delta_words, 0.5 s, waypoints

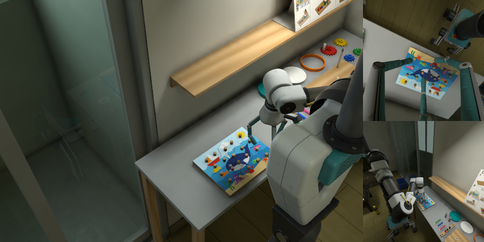R 260 1140 929, 0 100 0, -82 0 -58, 69, tips 0 -41 199, 36 20 199, -36 21 199. Base. Camera 1262, -3 73 68, 100 4 0

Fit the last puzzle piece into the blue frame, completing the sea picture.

R right 17 up 8 near 16 cw 10 open 1t500500500i500500500m500500500 B500500500
